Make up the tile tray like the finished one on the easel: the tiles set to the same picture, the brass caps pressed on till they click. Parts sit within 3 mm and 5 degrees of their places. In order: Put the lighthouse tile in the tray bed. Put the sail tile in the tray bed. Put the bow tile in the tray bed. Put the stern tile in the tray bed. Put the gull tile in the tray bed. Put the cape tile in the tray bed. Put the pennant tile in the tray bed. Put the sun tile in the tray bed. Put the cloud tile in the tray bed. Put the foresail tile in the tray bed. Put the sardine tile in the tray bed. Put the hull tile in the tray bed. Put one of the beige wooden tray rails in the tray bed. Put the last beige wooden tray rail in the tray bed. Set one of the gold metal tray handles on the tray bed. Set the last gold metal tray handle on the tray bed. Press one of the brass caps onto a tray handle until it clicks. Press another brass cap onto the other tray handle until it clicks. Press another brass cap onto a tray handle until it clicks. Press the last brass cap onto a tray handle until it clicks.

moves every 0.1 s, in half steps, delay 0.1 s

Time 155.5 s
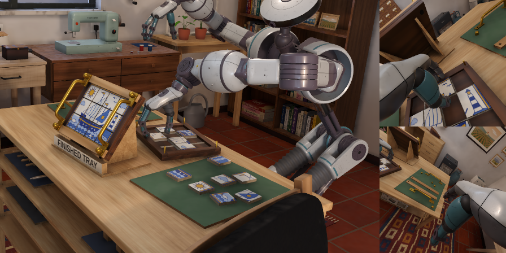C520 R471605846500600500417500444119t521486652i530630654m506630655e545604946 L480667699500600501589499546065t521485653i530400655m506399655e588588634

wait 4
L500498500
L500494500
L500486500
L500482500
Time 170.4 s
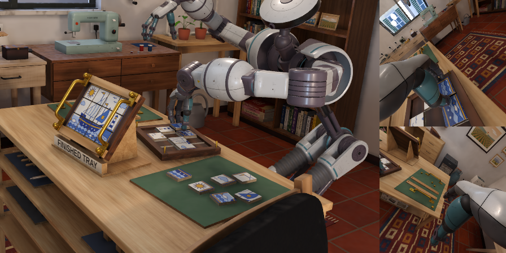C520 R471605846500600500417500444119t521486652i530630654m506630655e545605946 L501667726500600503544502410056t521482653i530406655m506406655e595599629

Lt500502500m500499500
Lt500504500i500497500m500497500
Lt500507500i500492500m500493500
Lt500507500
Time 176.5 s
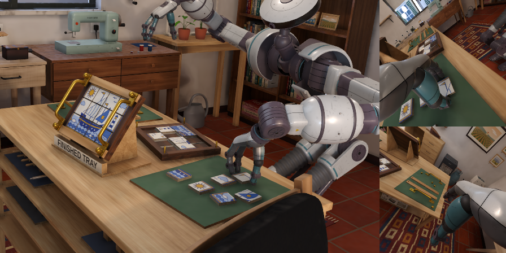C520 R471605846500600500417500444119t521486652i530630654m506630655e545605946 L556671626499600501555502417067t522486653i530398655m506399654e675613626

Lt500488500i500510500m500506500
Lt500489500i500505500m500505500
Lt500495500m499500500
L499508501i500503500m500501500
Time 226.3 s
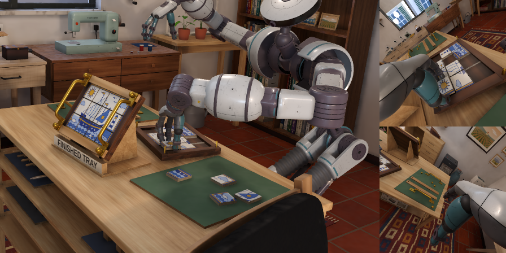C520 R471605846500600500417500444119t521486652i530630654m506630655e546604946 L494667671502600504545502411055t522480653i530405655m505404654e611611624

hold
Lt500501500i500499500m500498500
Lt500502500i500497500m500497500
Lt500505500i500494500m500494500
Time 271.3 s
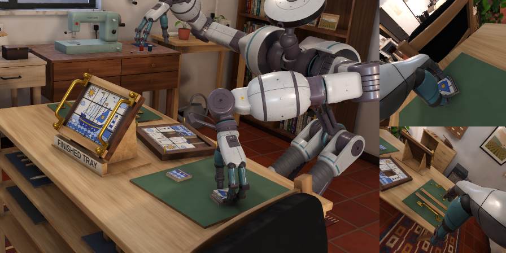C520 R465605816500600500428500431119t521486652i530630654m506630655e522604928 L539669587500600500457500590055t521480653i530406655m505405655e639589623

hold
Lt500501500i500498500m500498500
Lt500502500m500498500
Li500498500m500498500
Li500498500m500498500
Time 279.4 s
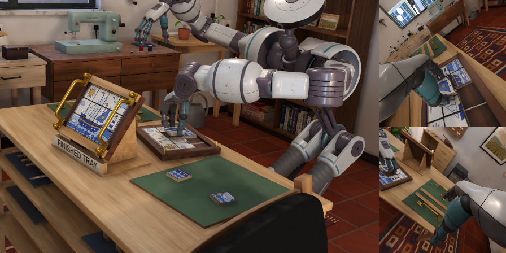C520 R465605816500600500428500431119t521486652i530630654m506630655e522604928 L496663702500600502549502413054t521479653i530405655m506405654e606597630

L491508517500506500500
L493508511
L498508504
L501508502
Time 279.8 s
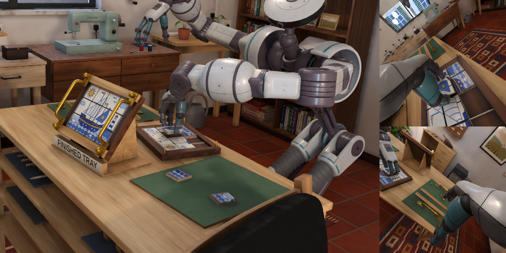C520 R465605816500600500428500431119t521486652i530630654m506630655e522604928 L494664706500600502545501411054t521479653i530405655m506405654e603599631

L500506500
L499506498
L499502498500502500500
hold
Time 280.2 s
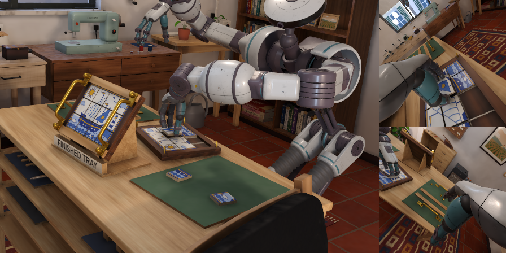C520 R465605816500600500428500431119t521486652i530630654m506630655e522604928 L494666706500600502545502411054t521479653i530405655m506405654e602600631

hold
hold
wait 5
L502500499498500501500
L502500499497498502500
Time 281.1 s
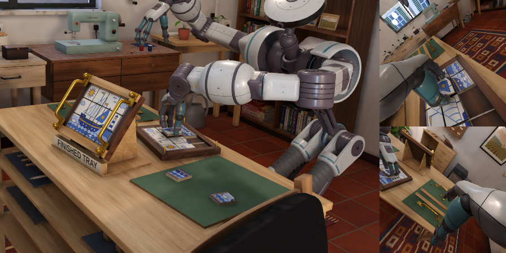C520 R465605816500600500428500431119t521486652i530630654m506630655e522604928 L494666706500600501545501410054t521479653i530405655m506405654e603600631

L503502500
L501502502
L500504500
hold
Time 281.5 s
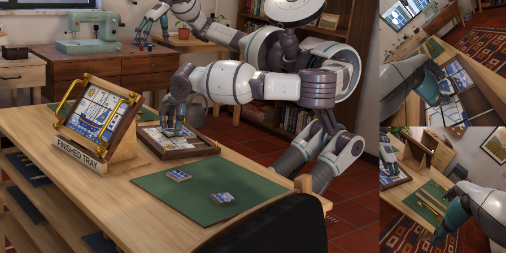C520 R465605816500600500428500431119t521486652i530630654m506630655e522604928 L494666706499600500545501411054t521479653i530405655m506405654e603599631

L500502500
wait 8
Lt500497500i500502500m500501500
Lt500499500i500501500m500501500
Lt500501500i500499500m500499500
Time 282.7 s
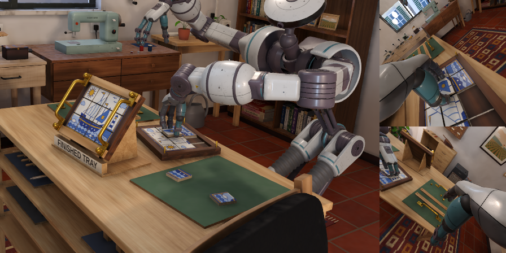C520 R465605816500600500428500431119t521486652i530630654m506630655e522604928 L494667706499600500545501411055t521480654i530405655m506405654e603600631

hold
Lt500505500i500495500m500495500
Lt500507500i500493500m500493500
Lm500495500
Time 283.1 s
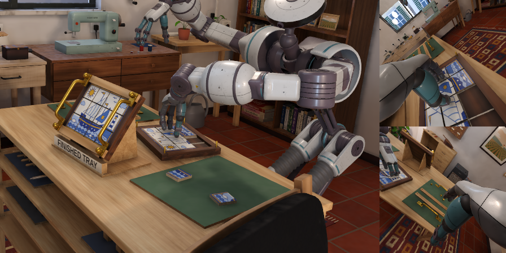C520 R465605816500600500428500431119t521486652i530630654m506630655e522604928 L494667706499600500545501411060t521482654i530402655m506401654e603600631

hold
hold
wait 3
L500496500
L500492500
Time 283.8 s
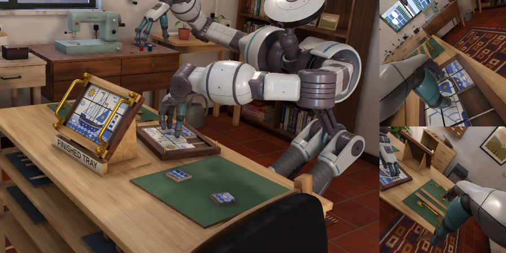C520 R465605816500600500428500431119t521486652i530630654m506630655e522604928 L494666706499600500545501411068t521486654i530398655m506398654e603599631

L500486500e497488502
L500482500e497486502
L500476497e501486502
L502474493
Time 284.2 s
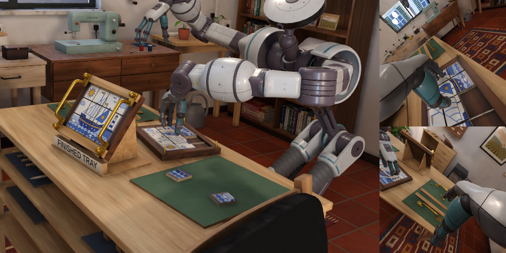C520 R465605816500600500428500431119t521486652i530630654m506630655e522604927 L494663705499600500545501411068t521486654i530398655m506398654e603597631

L508478481
L514488469
L515492455
L520500444e533504487
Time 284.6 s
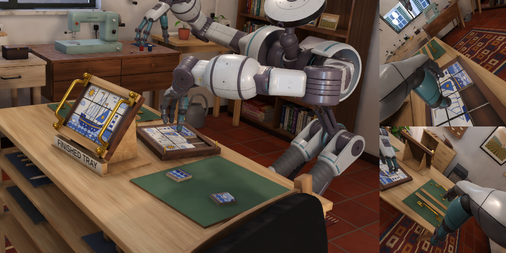C520 R465605816500600500428500431119t521486652i530630654m506630655e522604928 L496659701499600500545501411068t521486654i530398655m506398654e606597630

Re499502498 L524502433e540504486
L526500426e545508486
L527496418e547508486
L534506410e547514486
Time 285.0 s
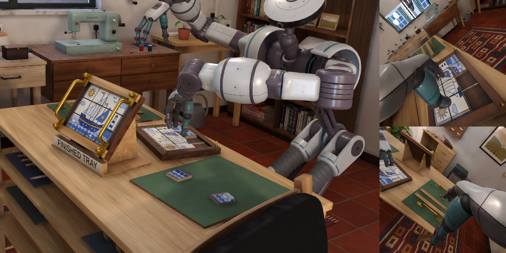C520 R465605815500600500428500431119t521486652i530630654m506630655e522604928 L501659686499600501545501411068t521486654i530398655m506398654e615598627

L531500407e544510488
L528496409499502498500e541506491
L530498408e535506493
L531500410e535508493
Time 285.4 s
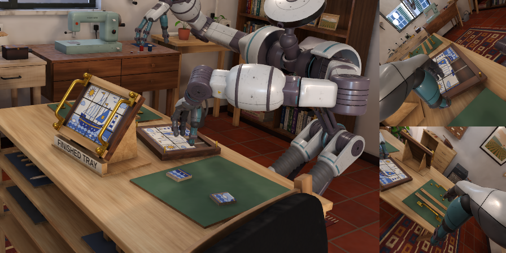C520 R465605816500600500428500431119t521486652i530630654m506630655e522604928 L509659664499600500544501410068t521486654i530398655m506398654e628601623

L533498409e538506493
L535502409e533508494
L533498409e530502497
L534498410e526502497
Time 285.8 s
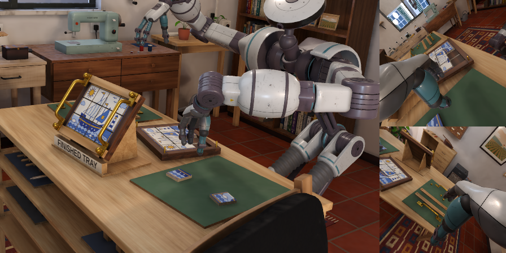C520 R465605815500600500428500431119t521486652i530630654m506630655e522604928 L516659644499600501544501410068t521486654i530398655m506398654e636602622

L534502410e523506497
L534506410e519504498
L533504409e517504499
L534498410e512504499
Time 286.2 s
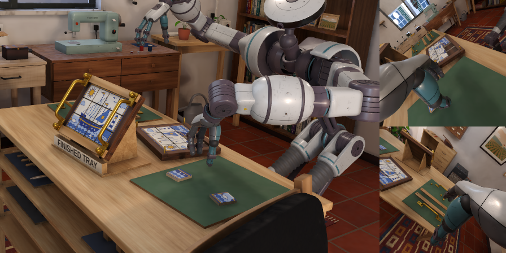C520 R465605815500600500428500431119t521486652i530630654m506630655e522604928 L523659625499600501544501410068t521486654i530398655m506398654e640603622

L537502410e507502499
L534500410e502502499
L531498413e494498499
L530504415499500498500e490504500
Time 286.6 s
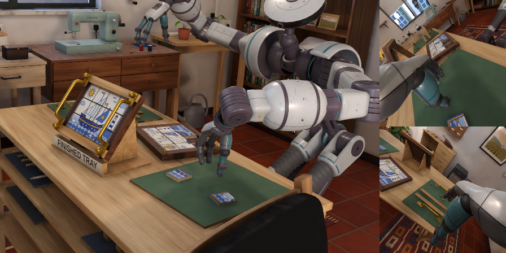C520 R465605816500600500428500431119t521486652i530630654m506630655e522604928 L530660608499600501544501410068t521486654i530398655m506398654e641604622

L522494424e486496501
L521502436
L516502449
L511504459
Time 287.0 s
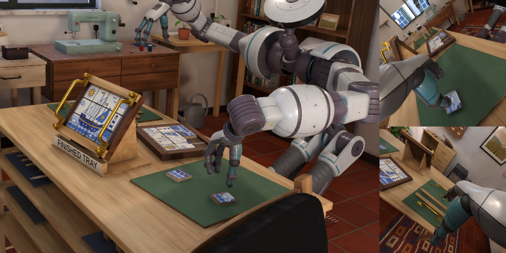C520 R465605816500600500428500431119t521486652i530630654m506630655e522604927 L536659592499600501544502410068t521486654i530398655m506398654e639605622

L508514468
L507524479
L503532490
L500532497
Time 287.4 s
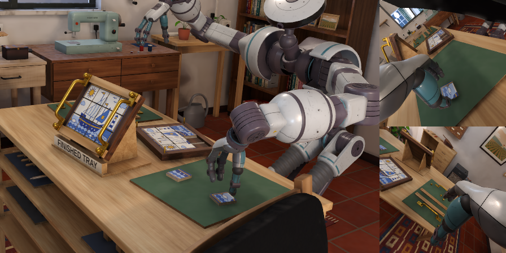C520 R465605816500600500428500431119t521486652i530630654m506630655e522604928 L537663586499600501544501410068t521486654i530398655m506398654e637606622

L500530500e497504500
L500524500
L498520501
L498518501
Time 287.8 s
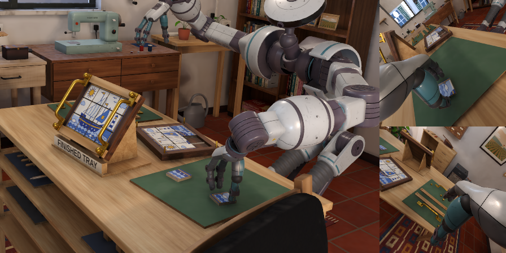C520 R465605816500600500428500431119t521486652i530630654m506630655e522604928 L537670586499600500544501410068t521486654i530398655m506398654e636609622

L497512500
L499508498
hold
hold
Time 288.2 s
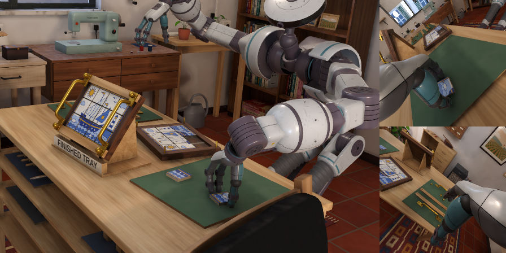C520 R465605816500600500428500431119t521486652i530630654m506630655e522604928 L537672586499600500544501410068t521486654i530398655m506398654e636609622

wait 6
L500502500t500497500i500501500m500501500
Lt500494500i500505500m500505500
L500502503t500491500i500508500m500508500
Lt500489500i500510500m500510500
L500504500t500496500i500501500m500500499
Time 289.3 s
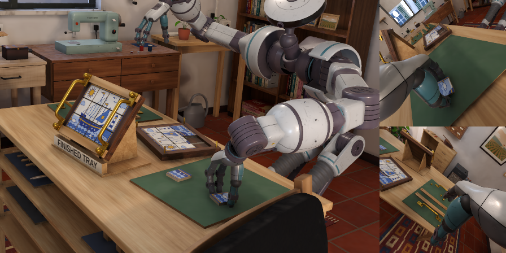C520 R465605816500600500428500431119t521486652i530630654m506630655e522604928 L537672586499600500544500410058t521482654i530404655m506404654e636609622

Lt501494499i500501500m500499500
hold
Li500504499m500502500
Lt500494499i500505499m500503499
Lm500503500
hold
L498502501
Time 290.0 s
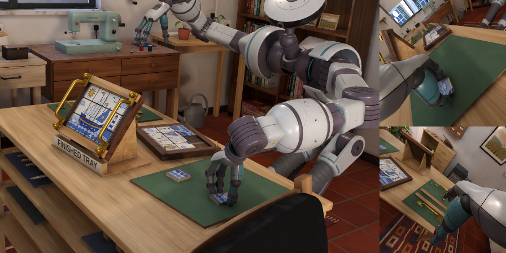C520 R465605816500600500428500431119t521486652i530630654m506630655e522604928 L537672586499600500544500410054t521480653i530406654m506405654e636610622

hold
hold
L500502500
L500500500
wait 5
L500498500
L500496500
L500496500
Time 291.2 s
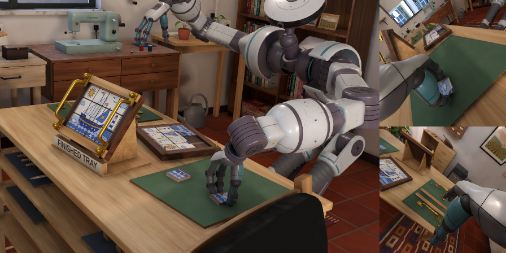C520 R465605816500600500428500431119t521486652i530630654m506630655e522604928 L537672586499600500544501410054t521480653i530406654m506405655e636610622

L500496500
L500494500
hold
hold
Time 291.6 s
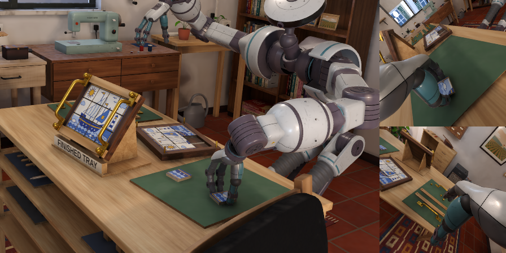C520 R465605816500600500428500431119t521486652i530630654m506630655e522604928 L537670586499600500544501410054t521480653i530406654m506405655e636609622

hold
L500498500
L501494502
L501490502
L498488501
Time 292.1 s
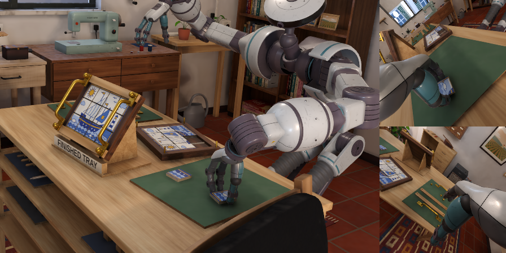C520 R465605815500600500428500431119t521486652i530630654m506630655e522604928 L537670587499600500544501410054t521480653i530406654m506405655e636609622

L497488502
L494490505
L490496510
L487500515
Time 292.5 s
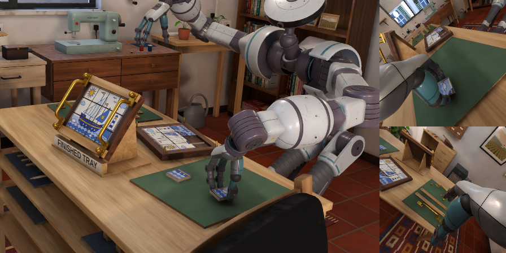C520 R465605816500600500428500431119t521486652i530630654m506630655e522604928 L536667587499600500544501410054t521480653i530406654m506405655e636608622

L482502522500498500500e500494500
L477500528500496500500e500492500
L473500534500494500500e503496500
L471498538500490500500
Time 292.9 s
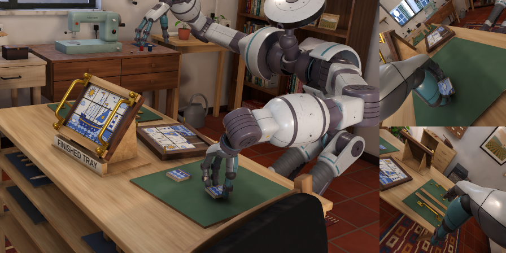C520 R465605816500600500428500431119t521486652i530630654m506630655e521604927 L532668592499600500546500411054t521480653i530406654m506405655e636607622

L468502543500488500500
L460498546501488502500
L457500549501486502500e496496501
L457500549501486502500e496492501
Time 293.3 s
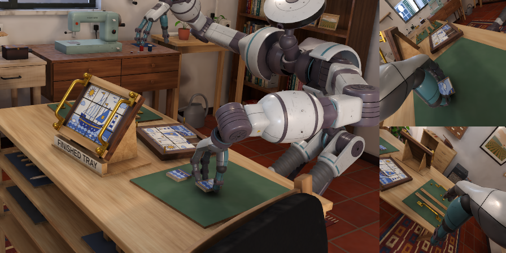C520 R465605816500600500428500431119t521486652i530630654m506630655e521604927 L525668600500600500553500415054t521480653i530406654m506405655e636608622

L457498549501486502500
L460500549500486500500
L460494546500488503500
L464496541500490503500
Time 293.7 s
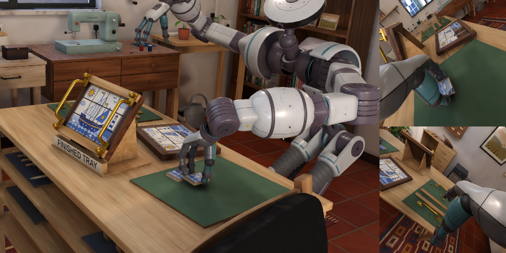C520 R465605816500600500428500431119t521486652i530630654m506630655e522604928 L516668611500600500561500421054t521480653i530406654m506405655e634606622

L469500535501492502500e490494503
L473502531501494502500e488492501
L478502524500496500500
L482502522500498500500
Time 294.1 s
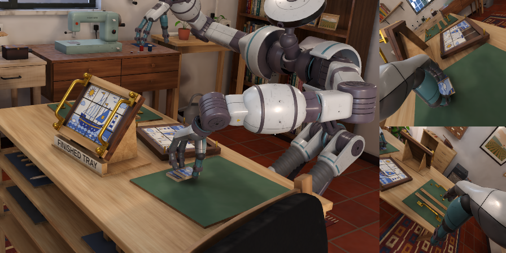C520 R465605816500600500428500431119t521486652i530630654m506630655e521605927 L509668620499600500567500425054t521480653i530406654m506405655e631606622

L485496517
L493502511
L497504505
L498506501
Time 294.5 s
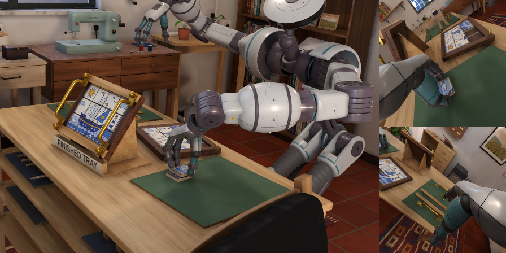C520 R465605816500600500428500431119t521486652i530630654m506630655e521604927 L506668623499600500567500426054t521480653i530406654m506405655e630605623

L499506498
hold
L500500500
L500500500500498500500
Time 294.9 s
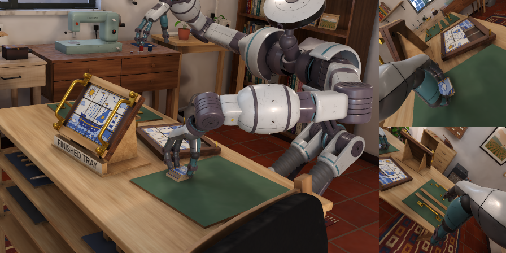C520 R465605815500600500428500431119t521486652i530630654m506630655e521604927 L506669623499600500567501426054t521480653i530406654m506405655e629606623

hold
hold
Lt500495500i500502500
Lt500498500i500501500m500501500
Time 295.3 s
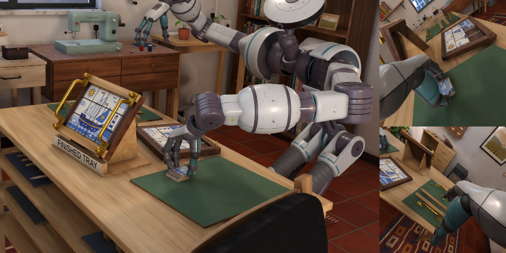C520 R465605816500600500428500431119t521486652i530630654m506630655e521604927 L506669623499600500568501426054t521480653i530406654m506405655e629606623

Lt500501500i500499500m500499500
hold
Lt500501500i500499500m500499500
Lt500501500i500499500m500498500
Lt500502500i500498500
hold
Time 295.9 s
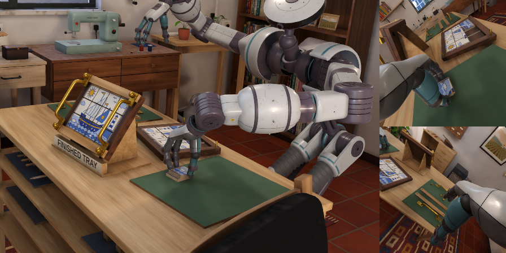C520 R465605816500600500428500431119t521486652i530630654m506630655e521604927 L506669623499600500568501426059t521482653i530404654m506403655e630606623

Lt500501500m500499500
L501502502
Lt500499500
L503502500
Li499499500
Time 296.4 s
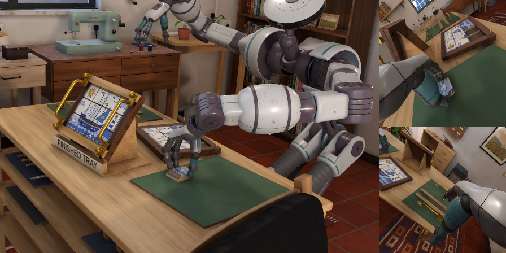C520 R465605816500600500428500431119t521486652i530630654m506630655e521604927 L506669623499600500568501426060t521482653i530403654m506402655e630606623

L500502500
Li500499500
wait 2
Lt500496500i500503500m500504500
L500502500t500495500i500505500m500505500
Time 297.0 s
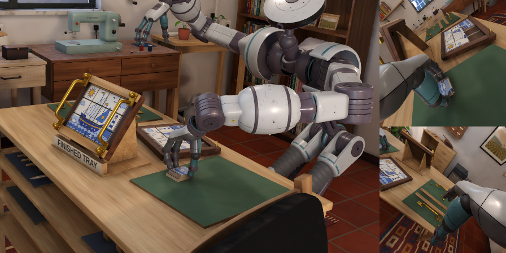C520 R465605816500600500428500431119t521486652i530630654m506630655e521604927 L506669623499600500568501426060t521482653i530402654m506402655e630606623

Lt500495500m500505500
Lt501500500i500500501m500501499
Lt501496500i500501500m500501499
Lt500494499i500503499m500502499
hold
Lm500503500
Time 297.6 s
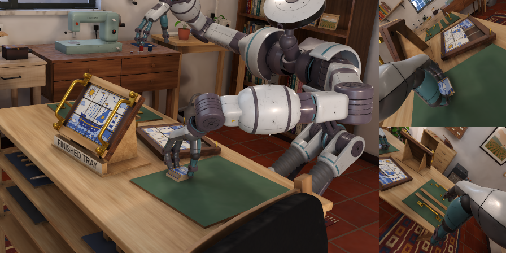C520 R465605816500600500428500431119t521486652i530630654m506630655e521604927 L506670623499600500568501426055t521480653i530405654m506405655e630606623

Lt500494500i500503500
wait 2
L500498500
L501494502
L501490502
L501484502
L500478503
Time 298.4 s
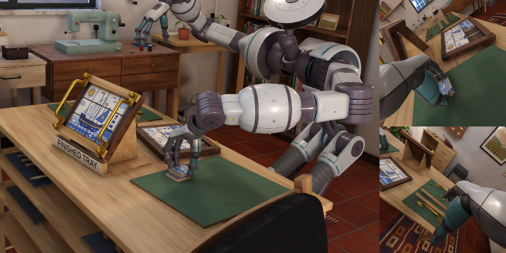C520 R465605816500600500428500431119t521486652i530630654m506630655e521604927 L506668623499600500568501426055t521479653i530405654m506405655e630606623

L499476506500498500500
L503480513500494500500e510484500
L506486518500490500500
L508492524500482500500
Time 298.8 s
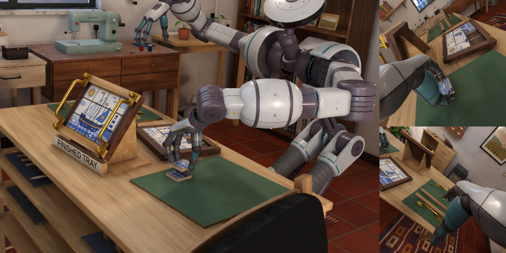C520 R465605815500600500428500431119t521486652i530630654m506630655e522604928 L506664625499600500570500428055t521479653i530405654m506405655e631604623

L511500527500476500500
L509498528501472502500
L508498527501468502500
Re500502500 L510500525501466502500e537482499
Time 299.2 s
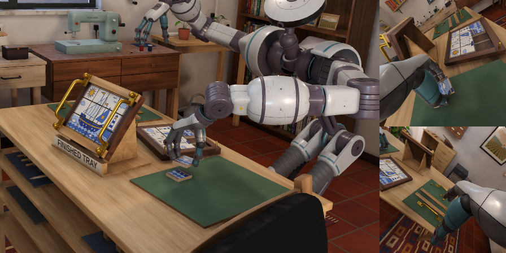C520 R465605815500600500428500431119t521486652i530630654m506630655e522604928 L509663631499600500584500445055t521479653i530405654m506405655e640602622

L510500525500466500500
L508500524500464500500
L507500522500466500500
L507498522498466501500
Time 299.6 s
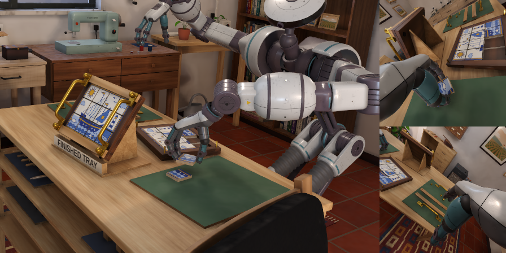C520 R465605816500600500428500431119t521486652i530630654m506630655e522604928 L510664636500600500594500466055t521479653i530405654m506405655e645598622

L507498522500466503500e522478503
L508498524501466502500
L508498524500466500500
L508498524499464498500
